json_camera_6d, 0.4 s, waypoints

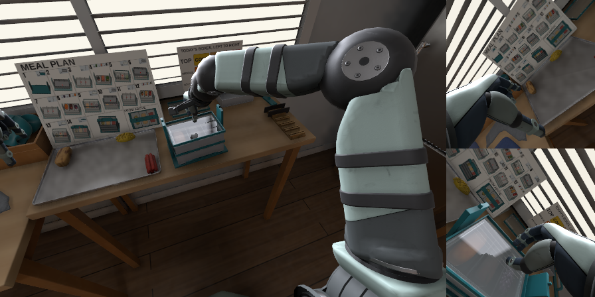R -98 -107 602, -6 59 81, -41 -75 52, 21, tips 13 22 105, 20 56 105, 6 56 106, -8 34 55. L -442 -6 398, -1 70 71, 43 64 -63, 54, tips 12 6 104, 13 -83 106, 5 -36 62, -8 -34 55. Base. Head -20 46. Camera 513, 0 -70 -72
{"right": {"position": [-0.098, -0.107, 0.602], "rotation": [-0.912, 0.297, -0.283, -0.405, -0.753, 0.519], "gripper": 0.021, "thumb": [0.013, 0.022, 0.105], "index": [0.020, 0.056, 0.105], "middle": [0.006, 0.056, 0.106], "ring": [-0.008, 0.034, 0.055]}, "left": {"position": [-0.442, -0.006, 0.398], "rotation": [0.905, -0.299, 0.303, 0.426, 0.645, -0.635], "gripper": 0.054, "thumb": [0.012, 0.006, 0.104], "index": [0.013, -0.083, 0.106], "middle": [0.005, -0.036, 0.062], "ring": [-0.008, -0.034, 0.055]}, "base": [0.000, 0.000, 0.000], "head": [-0.341, 0.799]}

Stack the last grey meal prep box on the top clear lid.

{"right": {"position": [-0.099, -0.106, 0.601], "rotation": [-0.912, 0.298, -0.281, -0.406, -0.753, 0.518], "gripper": 0.022, "thumb": [0.013, 0.022, 0.105], "index": [0.020, 0.057, 0.106], "middle": [0.006, 0.056, 0.106], "ring": [-0.008, 0.033, 0.055]}, "left": {"position": [-0.444, -0.004, 0.397], "rotation": [0.905, -0.300, 0.302, 0.426, 0.645, -0.634], "gripper": 0.054, "thumb": [0.012, 0.006, 0.105], "index": [0.012, -0.085, 0.105], "middle": [0.005, -0.037, 0.062], "ring": [-0.008, -0.034, 0.055]}, "base": [0.015, -0.033, 0.068], "head": [-0.340, 0.799]}
